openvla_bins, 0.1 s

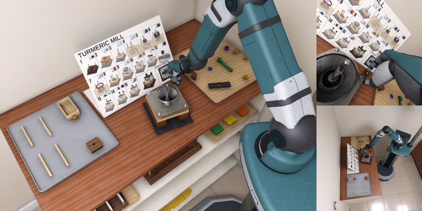R 69 -103 1238, 1 62 78, -49 -68 55, 9, tips 16 30 124, 16 64 126, 6 45 62. Base. Camera 1029, -1 -62 -78

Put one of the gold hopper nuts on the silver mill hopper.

128 129 129 128 128 128 0 127 127 128 128 128 128 128 128 128 128 128 128
